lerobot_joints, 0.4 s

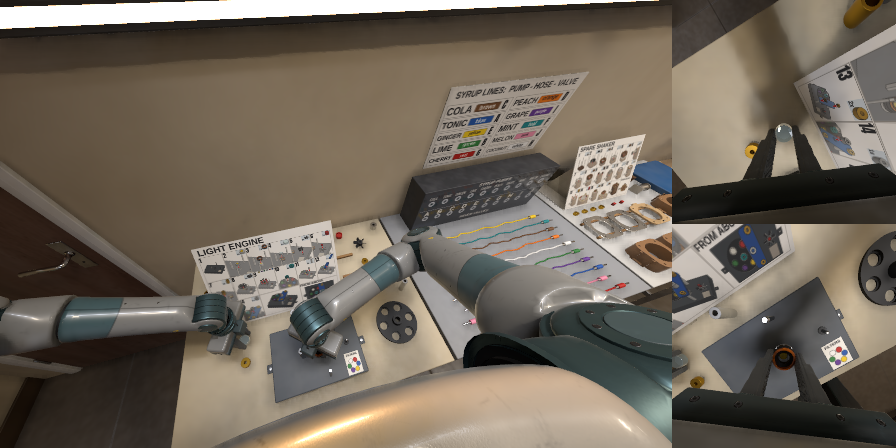R joints 48 18 -101 127 -136 96 -29, 282 -14 73, 0 0 -100, -65 -76 0, 39. L joints 66 42 -119 119 -132 63 -18, 387 211 18, 0 0 -100, 94 -35 0, 30. Torso joints 939. Base. Camera 128 -21 810, 62 -18 -76, -28 -96 0
{"right_j1.pos": 48.2, "right_j2.pos": 17.6, "right_j3.pos": -101.4, "right_j4.pos": 126.8, "right_j5.pos": -136.3, "right_j6.pos": 95.9, "right_j7.pos": -28.7, "right_grip.pos": 31, "left_j1.pos": 65.6, "left_j2.pos": 41.6, "left_j3.pos": -119.2, "left_j4.pos": 118.6, "left_j5.pos": -132.4, "left_j6.pos": 63.1, "left_j7.pos": -17.7, "left_grip.pos": 23, "t1.pos": 939.2, "forward.pos": 0.0, "left.pos": 0.0, "turn_left.pos": 0.0}

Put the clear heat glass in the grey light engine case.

{"right_j1.pos": 48.6, "right_j2.pos": 17.5, "right_j3.pos": -101.0, "right_j4.pos": 127.1, "right_j5.pos": -135.1, "right_j6.pos": 96.3, "right_j7.pos": -28.6, "right_grip.pos": 23, "left_j1.pos": 65.7, "left_j2.pos": 41.6, "left_j3.pos": -119.2, "left_j4.pos": 118.7, "left_j5.pos": -132.4, "left_j6.pos": 63.2, "left_j7.pos": -17.7, "left_grip.pos": 18, "t1.pos": 938.8, "forward.pos": 0.2, "left.pos": 0.0, "turn_left.pos": 0.0}
